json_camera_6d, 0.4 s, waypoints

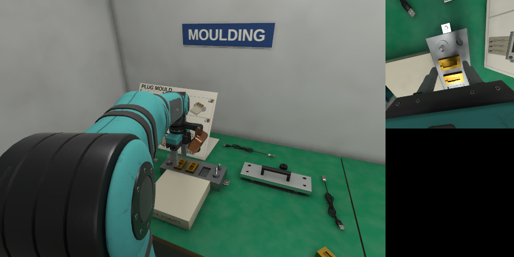R -50 112 839, 3 87 48, 41 -45 79, 61. Base. Camera 1382, -3 -88 -48
{"arm": {"position": [-0.050, 0.112, 0.839], "rotation": [-0.913, -0.172, 0.370, 0.407, -0.454, 0.792], "gripper": 0.061}, "base": [0.000, 0.000, 0.000]}

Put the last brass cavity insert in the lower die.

{"arm": {"position": [-0.017, 0.076, 0.782], "rotation": [-0.927, -0.156, 0.342, 0.375, -0.459, 0.805], "gripper": 0.064}, "base": [0.000, 0.000, 0.000]}
